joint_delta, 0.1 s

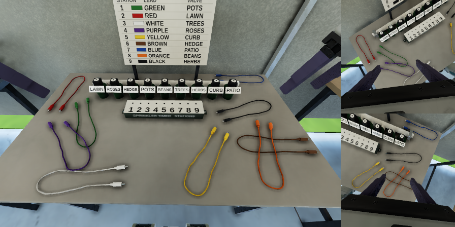R joints 143 67 -125 107 108 -88 22, 444 -352 259, 20 5 -98, 22 -98 -1, 89. L joints 151 78 -126 111 107 -89 6, 427 368 278, 31 -15 -94, -43 -90 0, 128. Torso joints 330. Base. Head 0 50. Camera 147 0 495, 65 0 -76, 0 -100 0

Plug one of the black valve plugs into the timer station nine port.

R406408531413522485618465 L500500500500500500500500 B500500500 E501500
